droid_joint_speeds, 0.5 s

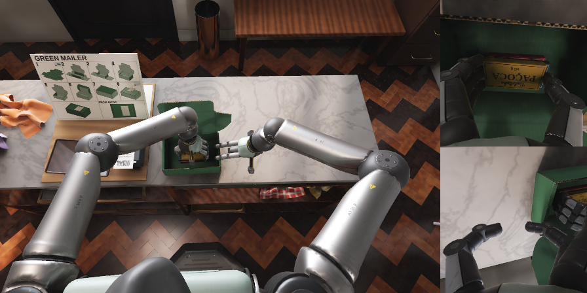R joints 90 49 -112 104 -51 -8 51, 550 -208 967, 20 21 -96, -4 98 21, 33, tips 0 -26 129, 23 102 129, 0 24 130, -23 102 129. L joints 83 -2 -115 57 -65 7 64, 581 -8 902, 0 0 -100, -2 100 0, 90, tips 0 55 146, 23 -53 147, 0 -53 147, -23 -53 147. Torso joints 871. Base. Camera 156 -100 1940, 40 -2 -92, -4 -100 1

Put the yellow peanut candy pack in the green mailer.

[0.00, 0.00, 0.00, 0.00, 0.00, 0.00, 0.00, 0.74, 0.000, 0.000, 0.000, 0.000, 0.000, 0.000, 0.000, 0.000, 0.000, 0.000, 0.000, 0.000, 0.00, 0.00, 0.00, -0.01, 0.00, 0.00, 0.00, 0.25, 0.000, 0.030, -0.001, 0.000, -0.016, 0.000, 0.000, -0.020, 0.000, 0.000, -0.020, 0.000, 0.000, 0.000, 0.000, 0.000]
